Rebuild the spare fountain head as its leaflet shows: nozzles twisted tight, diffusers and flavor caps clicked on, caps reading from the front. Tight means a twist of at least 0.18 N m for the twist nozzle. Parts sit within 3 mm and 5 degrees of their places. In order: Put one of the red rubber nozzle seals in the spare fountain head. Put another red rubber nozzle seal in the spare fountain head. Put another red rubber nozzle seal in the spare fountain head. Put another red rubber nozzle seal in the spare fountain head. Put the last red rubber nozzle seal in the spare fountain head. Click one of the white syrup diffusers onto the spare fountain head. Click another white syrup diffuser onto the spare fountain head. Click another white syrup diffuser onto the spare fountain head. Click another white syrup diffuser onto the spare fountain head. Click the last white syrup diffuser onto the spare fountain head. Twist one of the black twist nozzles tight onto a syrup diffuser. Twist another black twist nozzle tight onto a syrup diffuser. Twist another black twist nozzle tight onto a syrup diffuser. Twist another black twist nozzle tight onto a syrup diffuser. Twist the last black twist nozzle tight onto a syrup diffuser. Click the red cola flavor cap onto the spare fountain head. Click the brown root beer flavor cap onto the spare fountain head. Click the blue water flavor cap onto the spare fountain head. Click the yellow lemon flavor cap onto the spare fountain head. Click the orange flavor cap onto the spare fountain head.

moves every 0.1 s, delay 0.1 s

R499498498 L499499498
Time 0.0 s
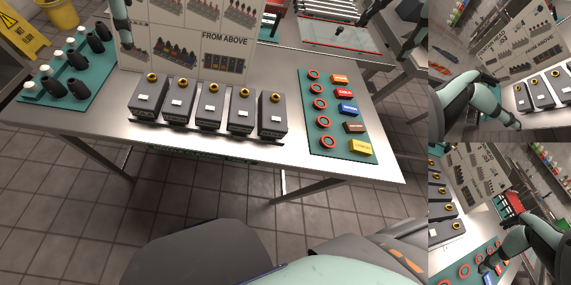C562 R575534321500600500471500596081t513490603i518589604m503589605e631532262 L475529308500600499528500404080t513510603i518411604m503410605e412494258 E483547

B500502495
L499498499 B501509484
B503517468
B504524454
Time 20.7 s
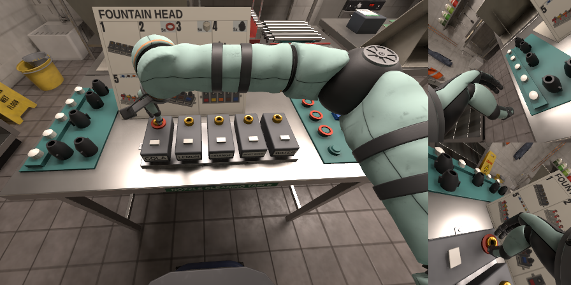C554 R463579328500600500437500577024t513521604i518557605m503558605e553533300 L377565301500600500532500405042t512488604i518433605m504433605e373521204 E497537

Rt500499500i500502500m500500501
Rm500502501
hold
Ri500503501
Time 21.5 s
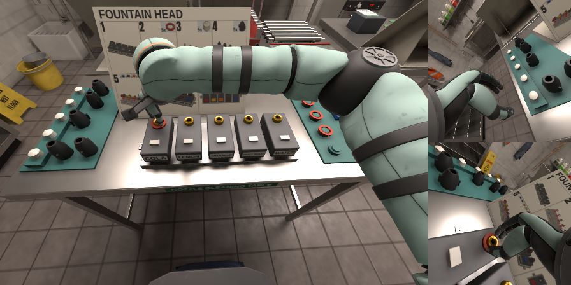C554 R463580328500600500437500577026t513520604i518558605m503559605e553534301 L377565301500600500532500405042t512488604i518433605m504433605e373521204 E497537

R501504499
R501503499
R501503498
hold
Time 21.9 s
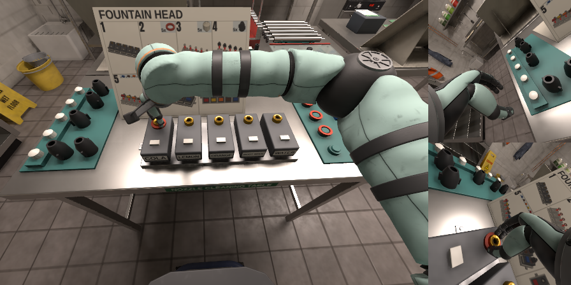C554 R463582328500600500437500577026t513520604i517559605m503559605e553535301 L377565301500600500532500405042t512488604i518433605m504433605e373521205 E497537

R501501499
R501497499
R501494499m500499500
R501490499
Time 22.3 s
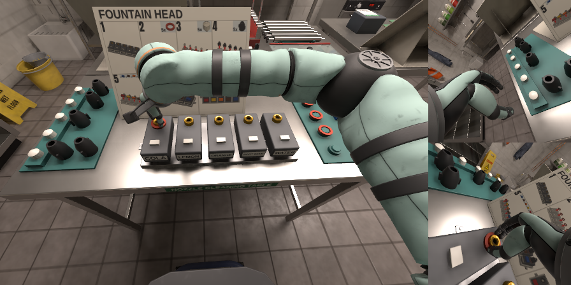C554 R463581328500600500437500577026t513520604i518558605m503559605e553534300 L377565301500600500532500405042t512488604i518433605m504433605e373521204 E497537

R501491498
hold
R501497499
hold
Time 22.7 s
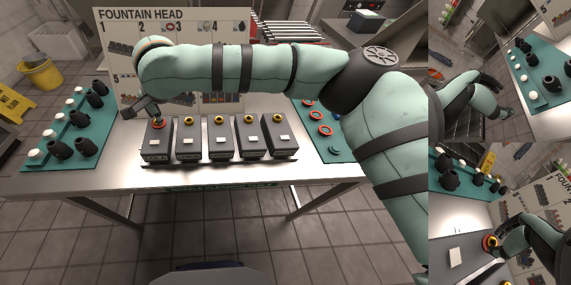C554 R463579328500600500437500577026t513520604i518558605m503558605e553533301 L377565301500600500532500405042t512488604i518433605m504433605e373521204 E497537

hold
hold
Rt500494500i500506500m500506500
Rt500489500i500512500m500512500
R501498499t500485500i500516500m500516500
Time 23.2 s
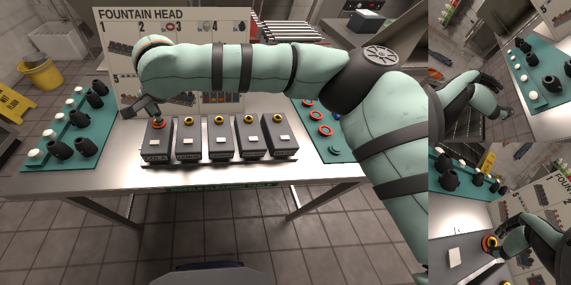C554 R463579328500600500437500577035t513516604i518563605m503563605e553533300 L377565301500600500532500405042t512488604i518433605m504433605e373521204 E497537

R502497499t500488500
R506492499
R512488499
R526489500e523493500
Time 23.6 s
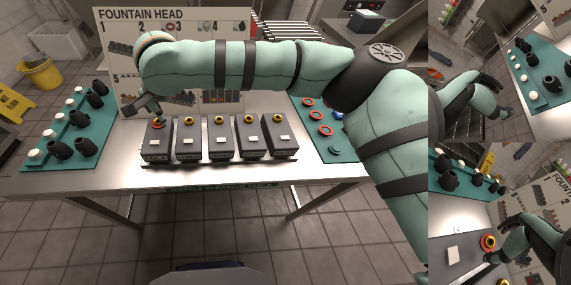C554 R466576328500600500437500577058t513504604i518575605m503575605e555531300 L377565301500600500532500405042t512488604i518433605m504433605e373521204 E497537

R540493501e537495499
R549497501
R553499501
R554500501
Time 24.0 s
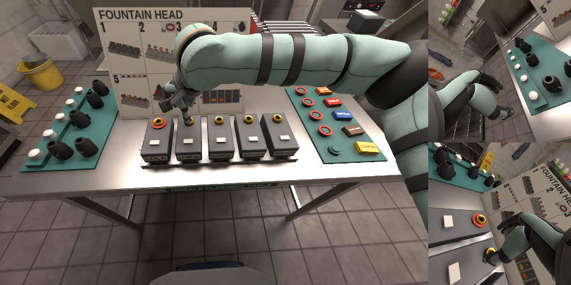C554 R485575329500600501436499577059t513504604i518575605m503575605e574530299 L377565301500600500532500405042t512488604i518433605m504433605e373521204 E497537

R553500501
R553501501
R553501501
R553501501
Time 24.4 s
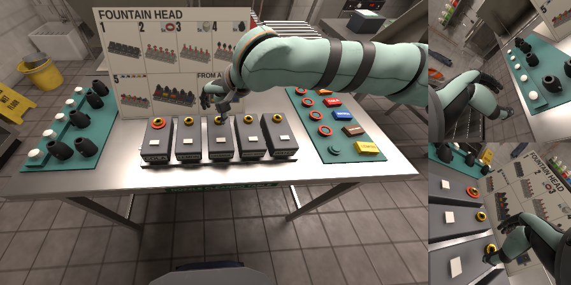C554 R508575330500600501436499577059t513504604i518575605m503575605e595531292 L376565301500600500532500405042t512488604i518433605m504433605e373521204 E497537

R554501501
R554501501
R553501501
R553501501
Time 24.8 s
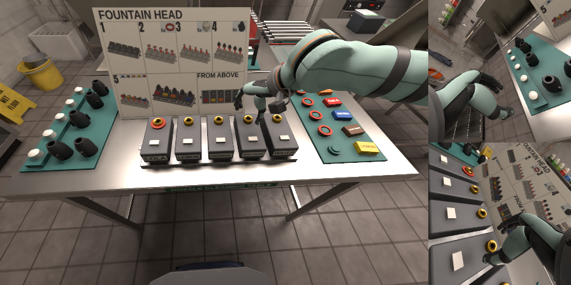C554 R531576331500600500436499577059t513504604i518575605m503575605e612532279 L376565301500600500532500405042t512488604i518433605m504433605e373521205 E497537

R553500501
R553501501
R553501501
R552501501
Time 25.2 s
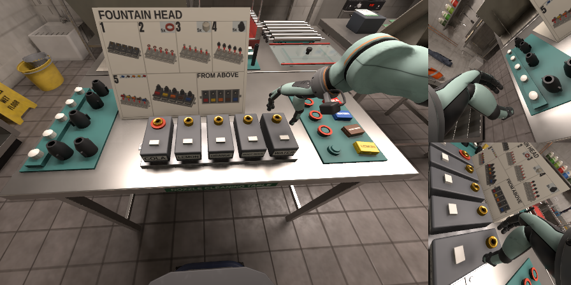C554 R554577331500600500436500577059t513504604i518575605m503575605e624531264 L376565301500600500532500405042t512488604i518433605m504433605e373521205 E497537

R552500501
R552501501
R551503501
R546505501
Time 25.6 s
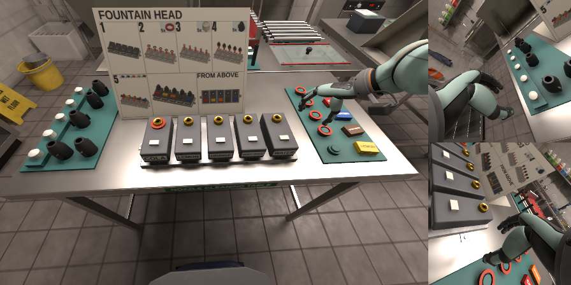C554 R577579333499600500437500577059t513504604i518575605m503575605e629529252 L376565301500600500532500405042t512488604i518433605m504433605e373521205 E497537

R539507500
R526509500
R514509500
R505507499
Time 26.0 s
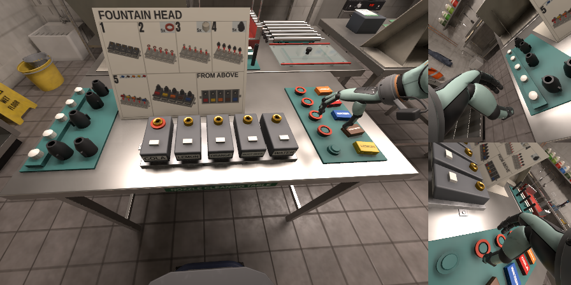C554 R589583333500600500436500577059t513504604i518575605m503575605e630528248 L376565301500600500532500405042t512488604i518433605m504433605e373521205 E497537

R501504499
R500502499
R500501499
hold
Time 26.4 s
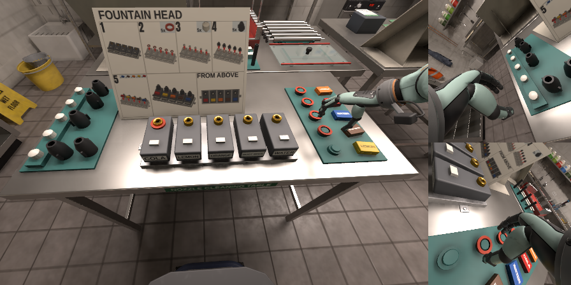C554 R589585333500600500437500577059t513504604i518575605m503575605e630529248 L376565301500600500532500405042t512488604i518433605m504433605e373521205 E497537

hold
R500499499
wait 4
R499499498
hold
hold
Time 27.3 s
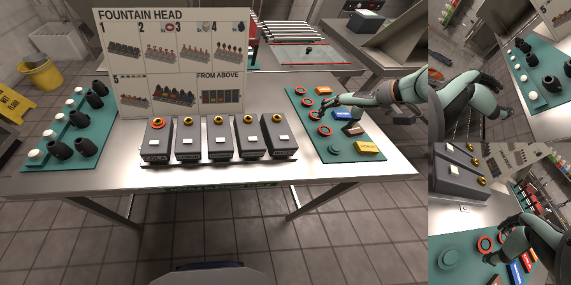C554 R589585333500600500437500577059t513504604i518575605m503575605e630529248 L376565301500600500532500405042t512488604i518433605m504433605e373521205 E497537

R500498499
hold
R500503499
R500511499
R500515499
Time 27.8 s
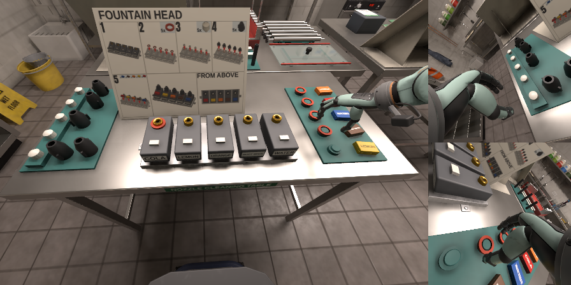C554 R589587333500600500437500577059t513504604i518575605m503575605e631530249 L376565301500600500532500405042t512488604i518433605m504433605e373521205 E497537

R500515499
R500512499
R500507499
R500503499
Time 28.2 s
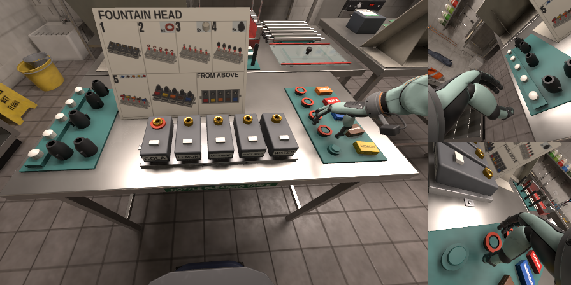C554 R589593333500600500437500577059t513504604i518575605m503575605e631531250 L376565301500600500532500405042t512488604i518433605m504433605e373521205 E497537

hold
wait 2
Rt500507500i500495500m500494500
R500499499t500513500i500489500m500489500
Ri500488500m500488500
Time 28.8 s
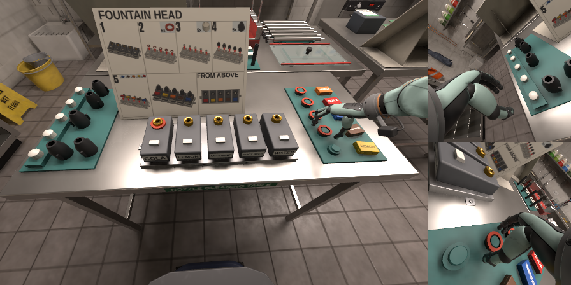C554 R589594333500600500437500577054t513506604i518573605m503572605e631531250 L376565301500600500532500405042t512488604i518433605m504433605e373521205 E497537

R500499499t500505500i500497500m500499500
Rt501518496i500489498m500495498
Rt500503500i500496500m500498500
Rt501517496i500486497m500491498
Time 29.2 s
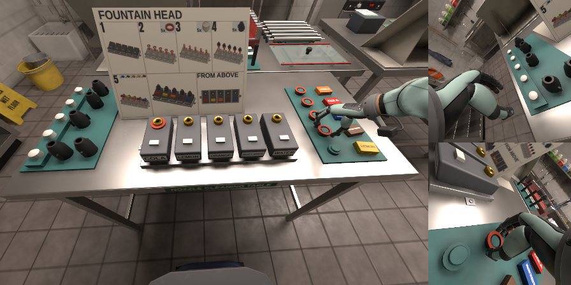C554 R589594333500600500437500577034t513518604i518564605m503565605e631532250 L376565301500600500532500405042t512488604i518433605m504433605e373521205 E497537

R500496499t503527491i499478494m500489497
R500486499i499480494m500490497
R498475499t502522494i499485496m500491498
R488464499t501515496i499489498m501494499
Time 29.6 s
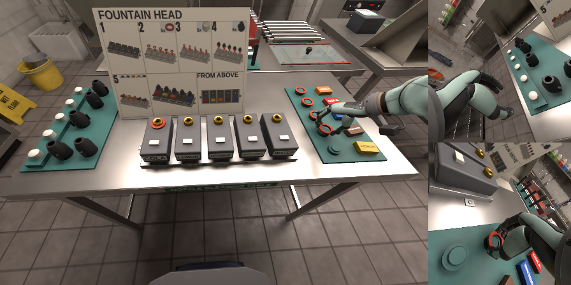C554 R588590333500600500437500577031t513518604i518561605m503562604e630530249 L376565301500600500532500405042t512488604i518433605m504433605e373521205 E497537

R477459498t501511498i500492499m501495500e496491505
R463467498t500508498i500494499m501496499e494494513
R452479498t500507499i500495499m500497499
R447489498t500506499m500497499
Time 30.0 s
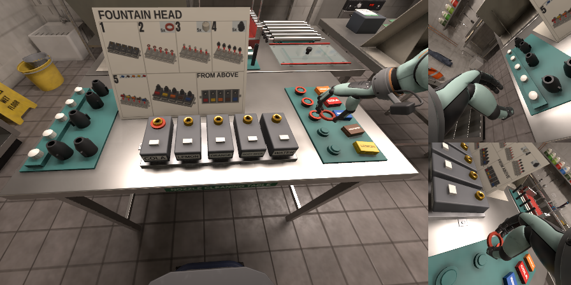C554 R576576333500600500437500577033t513517604i518562605m503562605e628528254 L376565301500600500532500405042t512488604i518433605m504433605e373521205 E497537

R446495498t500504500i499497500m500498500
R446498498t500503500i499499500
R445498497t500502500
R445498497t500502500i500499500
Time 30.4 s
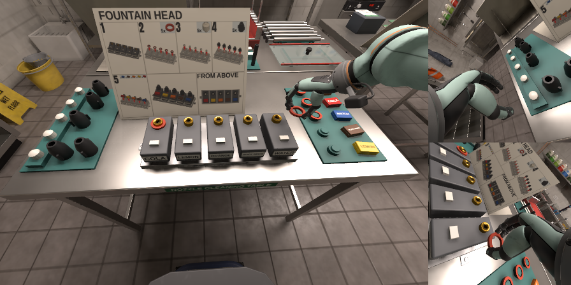C554 R552574332501600500437501577033t513516605i517561605m503562605e621530268 L376565301500600500532500405042t512488604i518433605m504433605e373521205 E497537

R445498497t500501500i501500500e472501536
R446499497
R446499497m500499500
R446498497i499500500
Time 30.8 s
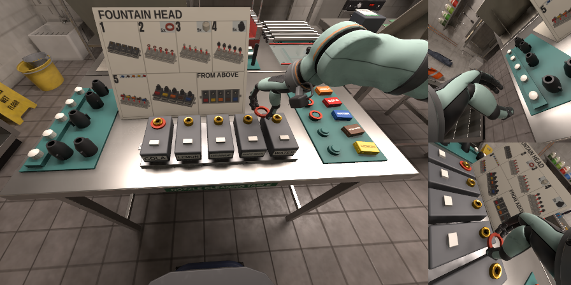C554 R528574331501600500437501577034t513515605i518561605m503562605e608530283 L376565301500600500532500405042t512488604i518433605m504433605e373521205 E497537

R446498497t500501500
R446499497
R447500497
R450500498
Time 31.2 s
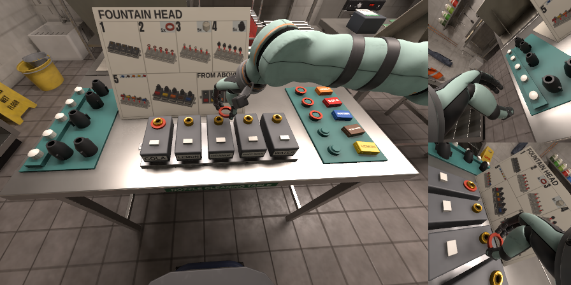C554 R503574330501600500437501577035t513515605i517561605m503562606e588530295 L376565301500600500532500405042t512488604i518433605m504433605e373521204 E497537

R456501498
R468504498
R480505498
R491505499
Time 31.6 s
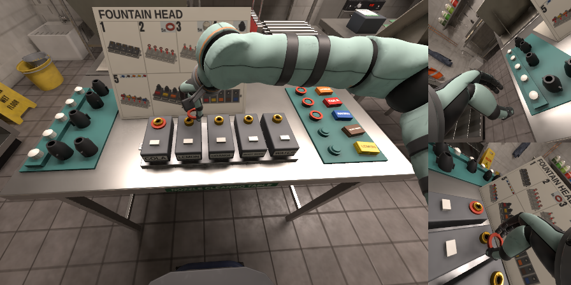C554 R486576329501600500437501577035t513515605i517561605m503562606e574531299 L376565301500600500532500405042t512488604i518433605m504433605e373521204 E497537

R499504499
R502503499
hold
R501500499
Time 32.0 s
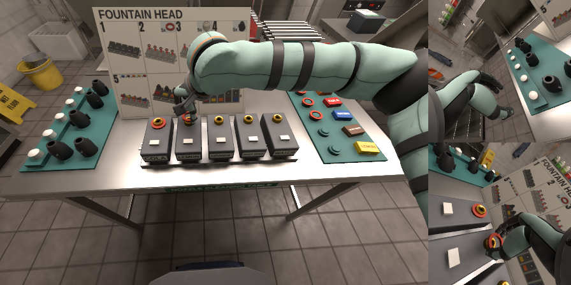C554 R484578329500600500437500577035t513515605i517561605m503562606e573532300 L376565301500600500532500405042t512488604i518433605m504433605e373521204 E497537

hold
hold
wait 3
R502498500
hold
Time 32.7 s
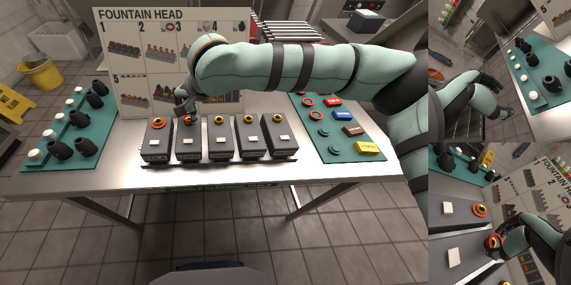C554 R484578329500600500436500577035t513515605i517561605m503562606e573533300 L376565301500600500532500405042t512488604i518433605m504433605e373521204 E497537

hold
hold
R499499498
R498500498
R499500498
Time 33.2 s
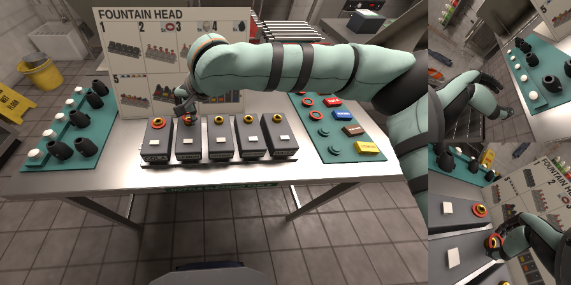C554 R484579329500600500436500577035t513515605i517561605m503562606e573533300 L376565301500600500532500405042t512488604i518433605m504433605e373521204 E497537

R500501499
R501503499
R501506499
R501506499
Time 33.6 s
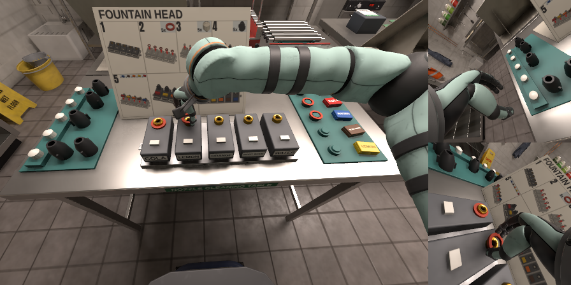C554 R484581329500600500437500577035t513515605i517561605m503562606e573534300 L376565301500600500532500405042t512488604i518433605m504433605e373521204 E497537

R501505499
hold
hold
hold
